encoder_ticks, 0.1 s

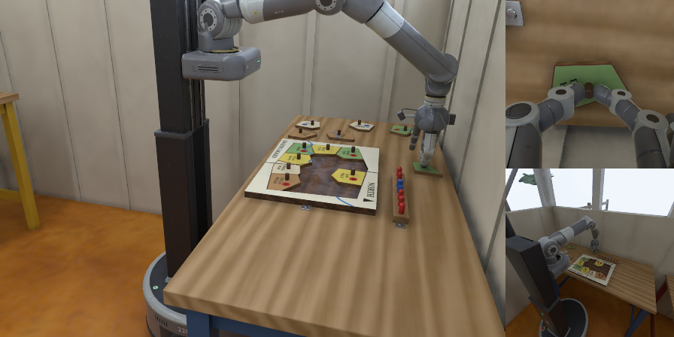R joints 16 72 26 61 -48 62 -94, 759 -28 38, 0 0 -100, -1 100 0, 7, tips 0 -17 176, 30 108 170, 0 13 178, -30 107 169. Torso joints 916. Base. Camera 586 -1352 517, -27 88 -39, 96 29 1
2228,2870,2346,2747,1499,2749,978,7,0,-17,176,30,108,170,0,13,178,-30,107,169,916,0,0,2048

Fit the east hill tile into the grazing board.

2232,2846,2348,2766,1502,2757,976,0,0,-6,171,30,104,172,0,-6,170,-30,99,174,916,0,0,2048
